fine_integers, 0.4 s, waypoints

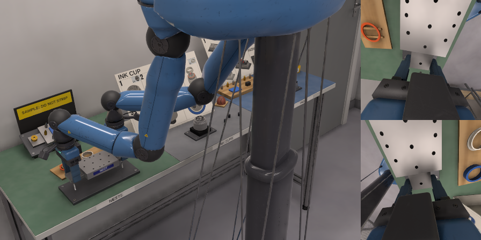R 431 161 80, -1 -1 -100, 99 -17 -1, 52. L 464 354 81, 0 -1 -100, -99 17 0, 52. Base. Camera -645 964 968, 59 -63 -50, -75 -66 -5
43131,16082,7976,-24002,-20245,168,5192,46409,35398,8057,20217,-23964,96,5192,0,0,0

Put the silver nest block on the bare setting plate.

43114,15949,6412,-24036,-20258,-14,4188,46318,35259,6350,20294,-24041,-143,4188,-3,-11,-3
